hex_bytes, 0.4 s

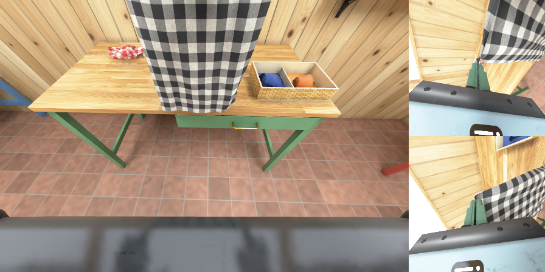R 128 -52 395, 0 50 86, 0 86 -50, 2. L -171 -49 400, 0 50 86, -1 86 -50, 1. Base. Head 0 55. Camera 1242, 0 82 57, 100 0 0

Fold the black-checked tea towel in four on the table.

7E69CA92066C7F07F5FFF7EA9C78F466C7EE7ECFFF800800800800800
